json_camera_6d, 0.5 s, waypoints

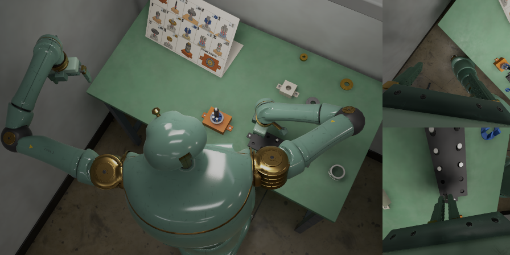R 287 9 1693, 9 33 94, -44 86 -26, 10. L -419 -169 1483, 9 33 94, 100 -3 -8, 110. Base. Camera 2548, -9 -33 -94
{"right": {"position": [0.287, 0.009, 1.693], "rotation": [0.893, 0.392, -0.223, -0.441, 0.860, -0.257], "gripper": 0.010}, "left": {"position": [-0.419, -0.169, 1.483], "rotation": [-0.005, -0.942, 0.335, 0.996, -0.035, -0.083], "gripper": 0.110}, "base": [0.000, 0.000, 0.000]}

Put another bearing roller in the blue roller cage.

{"right": {"position": [0.169, -0.029, 1.695], "rotation": [0.970, 0.187, -0.156, -0.228, 0.925, -0.305], "gripper": 0.000}, "left": {"position": [-0.419, -0.169, 1.484], "rotation": [-0.005, -0.942, 0.336, 0.996, -0.035, -0.084], "gripper": 0.110}, "base": [0.000, 0.000, 0.001]}
